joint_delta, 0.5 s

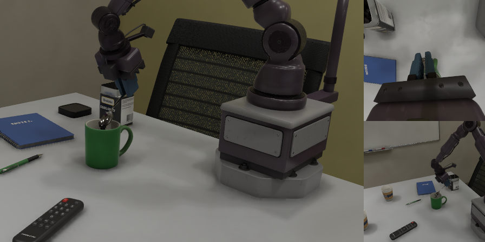R joints -15 35 25 112 -42 62 -29, 311 139 164, 3 -46 -89, -99 -12 3, 8. Camera -518 1010 479, 58 -76 -31, -78 -62 7

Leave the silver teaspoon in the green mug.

R344593455375462740580492
